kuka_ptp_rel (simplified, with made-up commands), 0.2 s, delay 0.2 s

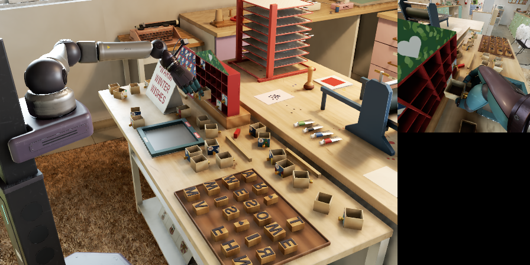R joints -56 96 -86 79 53 57 108, 663 5 129, 50 -16 -85, -28 -96 2, 24, tips 14 19 124, 15 72 125, 7 45 63, -10 43 56, -22 42 51. Torso joints 753. Base. Camera -339 -1151 788, 57 66 -49, 75 -66 -3

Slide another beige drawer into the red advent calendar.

PTP_REL {A1 0.11, A2 -0.05, A3 -0.02, A4 -0.19, A5 -0.09, A6 0.06, A7 0.06}
GRIP(8.9)
